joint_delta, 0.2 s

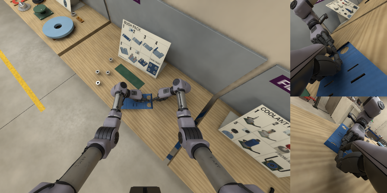R joints 27 -2 60 44 -89 -92, 512 -120 9, -1 14 -99, -3 99 14, 0, tips 33 78 95, 27 111 121, 5 40 64, -11 37 58, -27 36 54. L joints 28 -8 53 47 -80 -94, 509 34 -9, 1 -27 -96, -2 96 -27, 0, tips 33 -78 95, 27 -111 121, 5 -40 64, -11 -37 58, -27 -36 54. Torso joints 604. Base. Head 0 69. Camera 216 0 831, 36 0 -93, 0 -100 0

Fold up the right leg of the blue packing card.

R498498503496500503500t500500500i500504498m500500500r500500500l500499500 L496494501476508505500t500500499i499511504m500500500r500500501l500500500 B500500500 E500500
